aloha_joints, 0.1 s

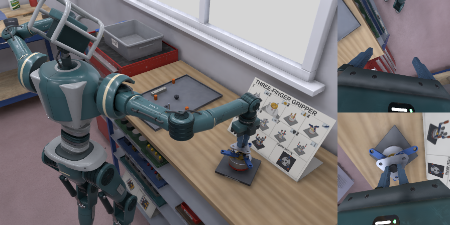R joints 77 108 -81 78 -86 88 -86, 223 -697 147, 0 0 -100, 83 -55 0, 21. L joints 117 64 -89 125 -65 104 -91, 331 248 287, 0 0 -100, -42 91 0, 110. Torso joints 468. Base. Camera -762 -862 1023, 71 37 -60, 45 -89 -1
[2.049, 1.121, -1.550, 2.175, -1.137, 1.814, -1.596, 1.00, 1.349, 1.891, -1.410, 1.364, -1.495, 1.538, -1.506, 0.19, 0.468, 0.000, 0.000, 0.000]

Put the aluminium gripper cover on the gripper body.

[2.049, 1.121, -1.550, 2.175, -1.137, 1.814, -1.596, 1.00, 1.348, 1.889, -1.409, 1.358, -1.495, 1.538, -1.512, 0.00, 0.468, 0.000, 0.000, 0.000]
